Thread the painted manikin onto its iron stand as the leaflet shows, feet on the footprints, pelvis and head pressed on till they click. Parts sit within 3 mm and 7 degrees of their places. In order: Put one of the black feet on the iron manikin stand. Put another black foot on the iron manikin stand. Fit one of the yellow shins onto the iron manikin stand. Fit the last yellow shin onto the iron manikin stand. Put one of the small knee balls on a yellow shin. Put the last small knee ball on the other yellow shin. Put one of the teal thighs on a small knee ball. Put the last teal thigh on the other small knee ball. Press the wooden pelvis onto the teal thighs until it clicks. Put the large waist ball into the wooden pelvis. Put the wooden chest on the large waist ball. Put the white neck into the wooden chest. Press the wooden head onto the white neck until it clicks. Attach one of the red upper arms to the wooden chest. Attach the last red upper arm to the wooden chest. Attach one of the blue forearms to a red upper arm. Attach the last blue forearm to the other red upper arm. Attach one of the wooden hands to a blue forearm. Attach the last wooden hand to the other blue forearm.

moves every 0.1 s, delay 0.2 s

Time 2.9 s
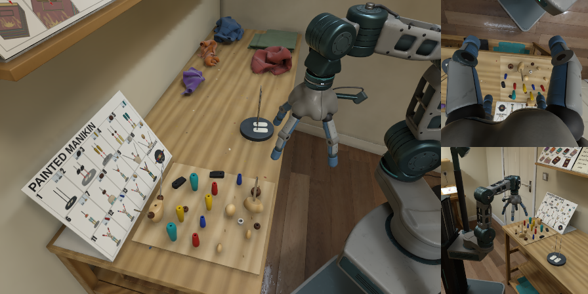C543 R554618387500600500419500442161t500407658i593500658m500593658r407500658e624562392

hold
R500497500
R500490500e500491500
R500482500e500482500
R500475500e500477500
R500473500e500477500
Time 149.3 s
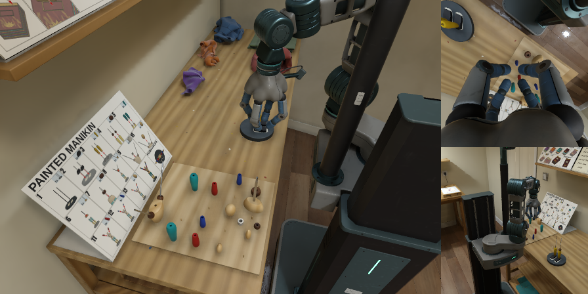C543 R531625411500600500454500411027t500477658i523500657m500523658r477500658e597546437

R497503454500492500500
R498502471
Re495503499
R500500500
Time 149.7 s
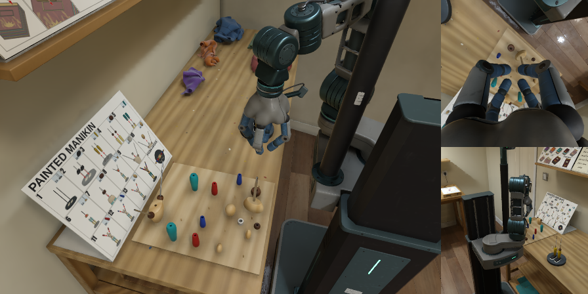C543 R529626388500600501466501406027t500477658i522500657m500523658r478500658e587546428

Re500506506
hold
Re503509503
hold
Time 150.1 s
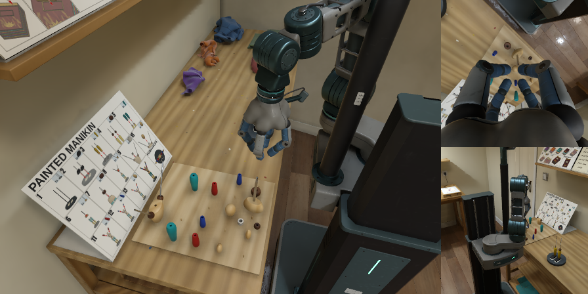C543 R529627387500600501466501406027t500477658i522500657m500523658r478500658e586548429

Re504513501
Re507523498
Re508522496
Re507517496
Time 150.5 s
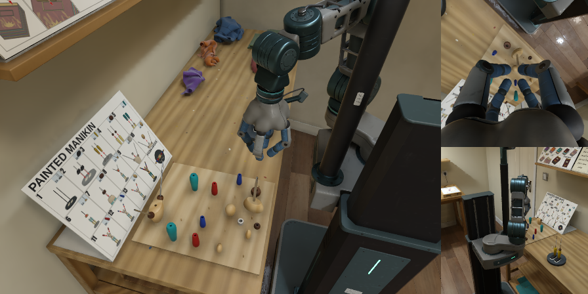C543 R529626387500600500466500406027t500477658i522500657m500523658r478500658e587550429

Re506516495
R501500501499500500500e506518494
Re506519493
Re505520492
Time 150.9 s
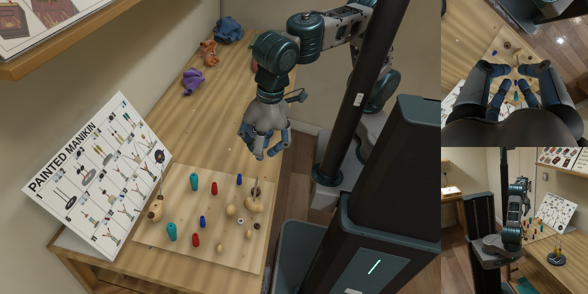C543 R529627387500600500466500406027t500477658i522500657m500523658r478500658e589558427

Re503521493
Re501520495
hold
Re496504504
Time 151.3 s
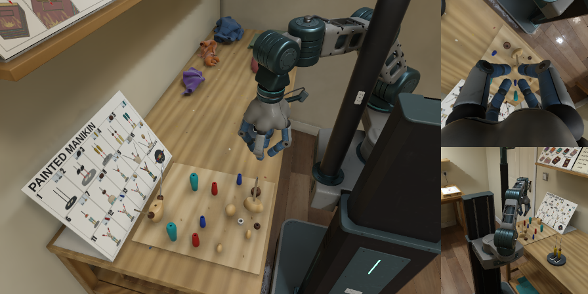C543 R529626387500600500466500406027t500477658i522500657m500523658r478500658e591569423

Re492501507
Re490500508
hold
R500501499t500501500m500499500e489498506
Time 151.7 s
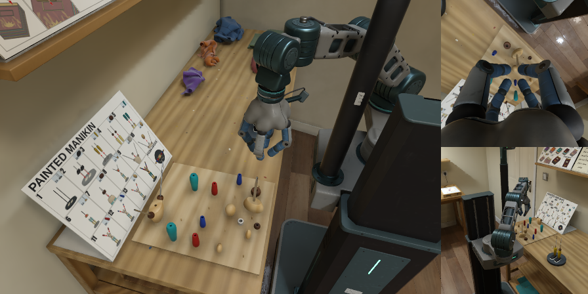C543 R529626387499600500466500406027t500477658i522500657m500523658r478500658e589571425

R500502485500497500500
R498506464500493499500
R497512451500491499500
R495516451500490500500
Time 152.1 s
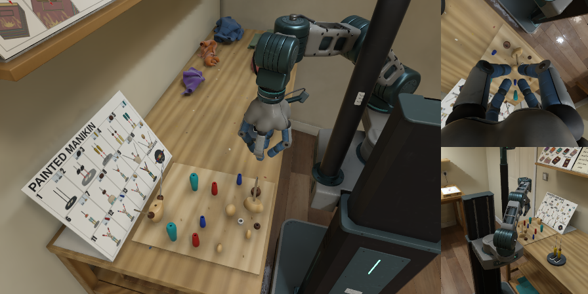C543 R529627385499600500467500405026t500478658i522500657m500522658r478500658e586571425

R496525461500493500500
R499534471
R501539483
R503539494499500501500
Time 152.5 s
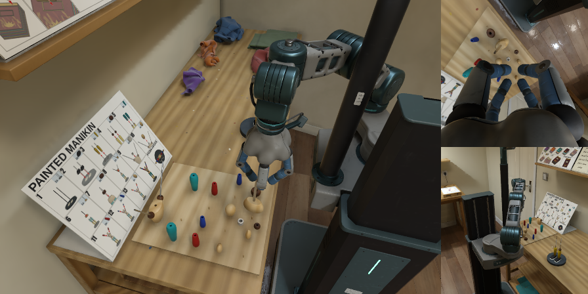C543 R528636364501600500480501402025t500478658i522500657m500522658r478500658e576581413

R503537501e502540499
R502536503
R501533503
R501529503
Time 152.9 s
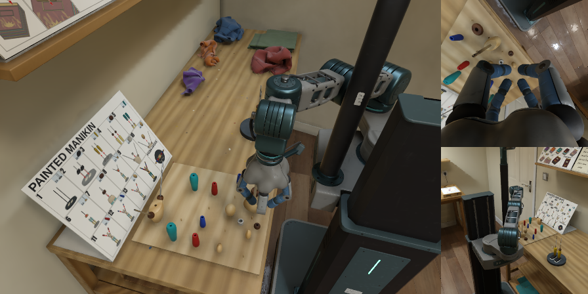C543 R529650362500600500480500402025t500478658i522500657m500522658r478500658e576594411

R501527503
R500526505
R500523505
R500520505
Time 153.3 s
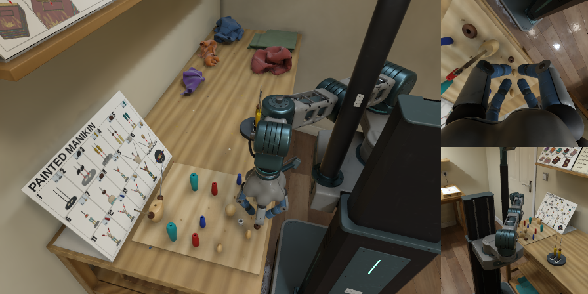C543 R529663363500600500480500402025t500478658i522500657m500522658r478500658e577607411

R500519504e494519504
R500518503
R500514503e503513502
R501510502500500499500e512508499
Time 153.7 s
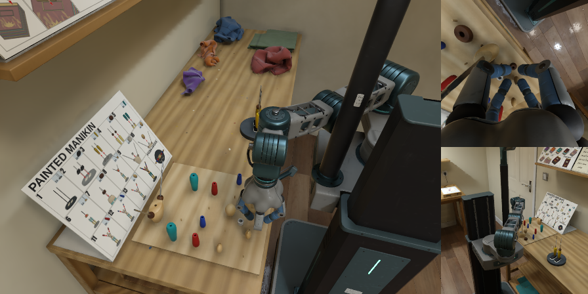C543 R529673365500600500480500402025t500478658i522500657m500522658r478500658e576618412

R501505501
R501503501
hold
R500500500
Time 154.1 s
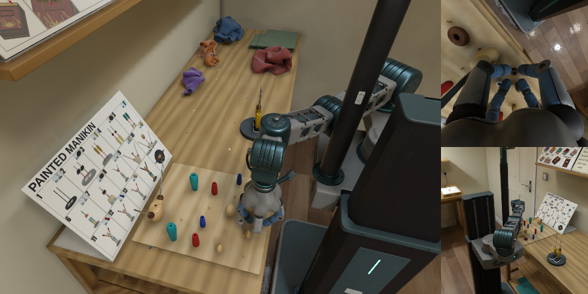C543 R529677366501600500480500402025t500478658i522500657m500522658r478500658e579620412

hold
hold
R500501500
R501503500
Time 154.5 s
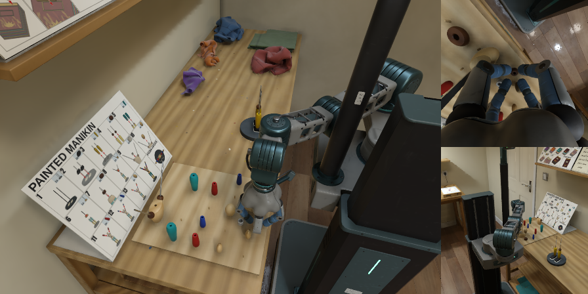C543 R529677366501600500480500402025t500478658i522500657m500522658r478500658e579620412

R500506500499500499500e503502499
R499507499
R499507499
R498504499
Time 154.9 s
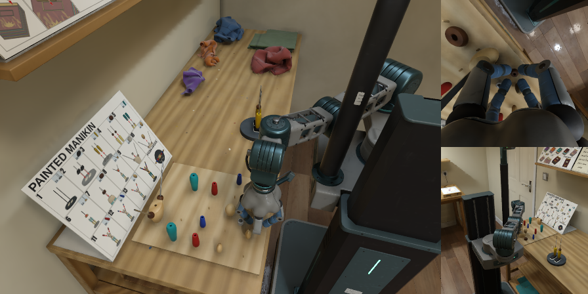C543 R529679366502600499480499402025t500478658i522500657m500522658r478500658e579621412

R499504500e502501499
hold
R501500500500500500500
hold
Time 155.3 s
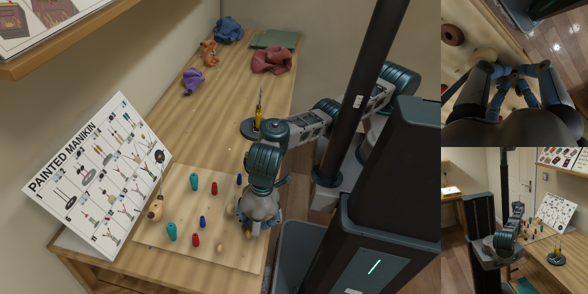C543 R528681366502600499480499402025t500478658i522500657m500522658r478500658e580621412

R500500500
hold
hold
R500496500
R500491499
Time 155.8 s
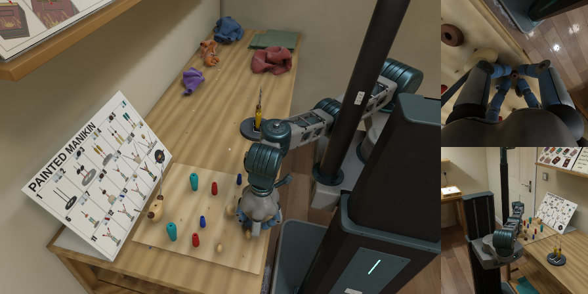C543 R529681365502600499480499402025t500478658i522500657m500522658r478500658e580622412

R500489499
R500489500
R500492500
hold
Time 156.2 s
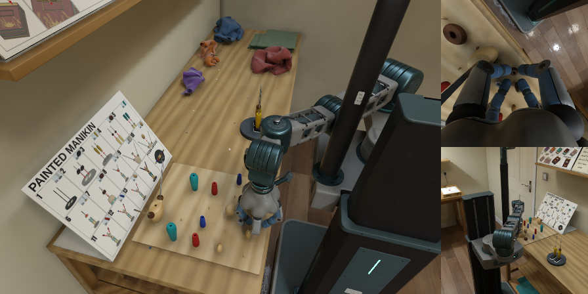C543 R529678365502600499480499402025t500478658i522500657m500522658r478500658e580619412

R500499500
hold
hold
hold
R500503500e500503500
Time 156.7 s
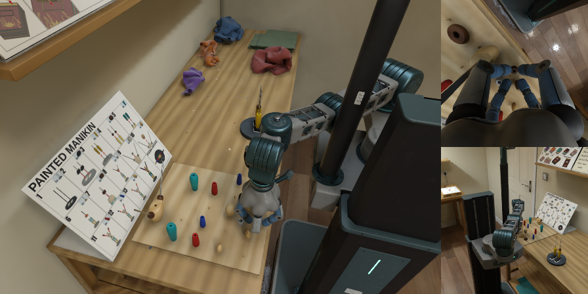C543 R529676365502600499480499402025t500478658i522500657m500522658r478500658e580617412

R500509500e499510500
R500514500e500514500
R500513500e500513500
R500506500
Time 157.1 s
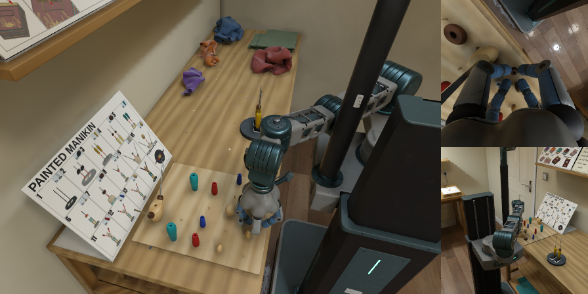C543 R529679365502600499480499402025t500478658i522500657m500522658r478500658e579619412

hold
hold
hold
R502500500501500501500
R502501501
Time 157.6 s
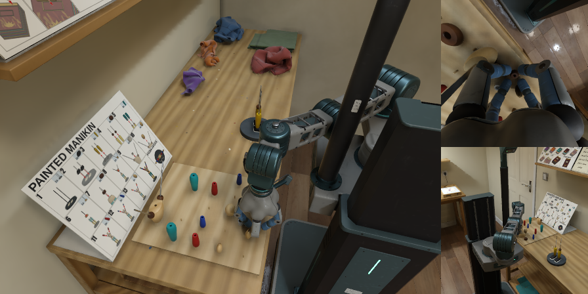C543 R528681365502600499480499402025t500478658i522500657m500522658r478500658e579622412

R502502501501500501500
R500502500
R500502500
hold
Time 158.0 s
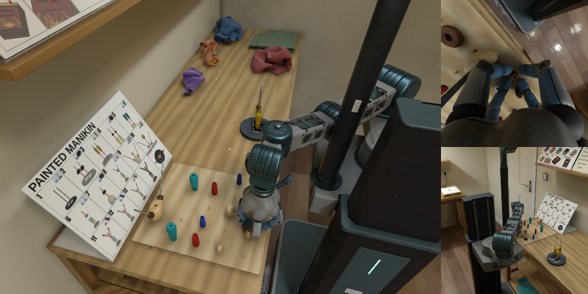C543 R529682366501600500480500402025t500478658i522500657m500522658r478500658e580624412

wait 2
Rt500505500i495500500m500495500r505500500
hold
Rt500506500i495500500m500495500r505500500
Rt500506500i495500500m500495500r505500500
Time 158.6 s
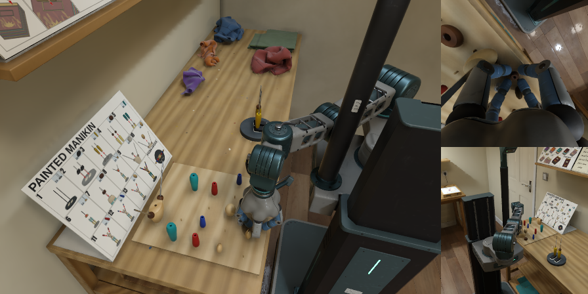C543 R529682366501600500480500402023t500479658i522500657m500521658r478500658e580625411

Rt500502499i498500499m500498499r502500499
hold
hold
R500498499
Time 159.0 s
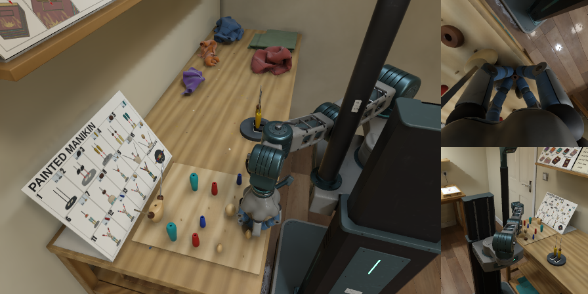C543 R529682366501600500480500402016t500483658i518500658m500518658r482500658e580625412

R500495499
R500491500500500501500
R500490500
R500488498e495490500
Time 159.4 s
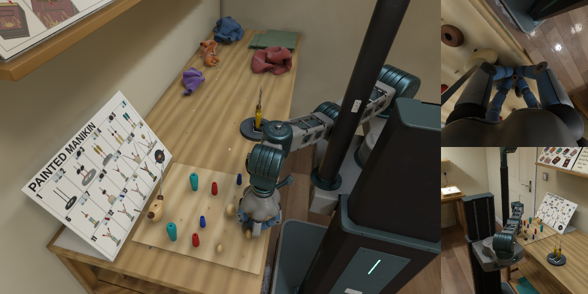C543 R529681365501600500480500402017t500483658i518500657m500518658r482500657e580624411

R500487496
R498486495
R497485493e489485498
R494485492
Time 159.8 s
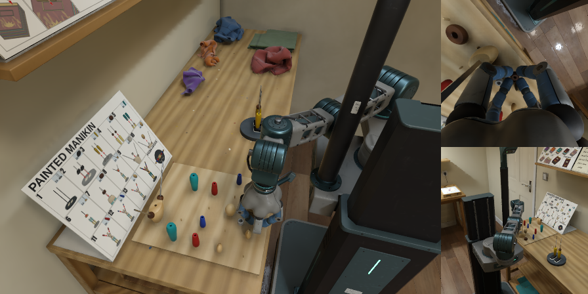C543 R529676365500600500480500402017t500483658i518500657m500519658r482500657e579620411

R490486492
R485488494
R479489497
R474494501
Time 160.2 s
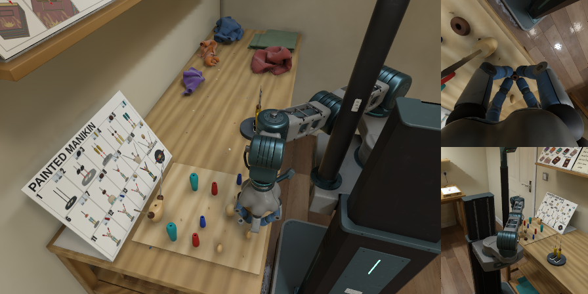C543 R526670362500600500480500402017t500483658i518500657m500519658r482500657e574614410

R471498504
R464500506
R458501508
R457501507
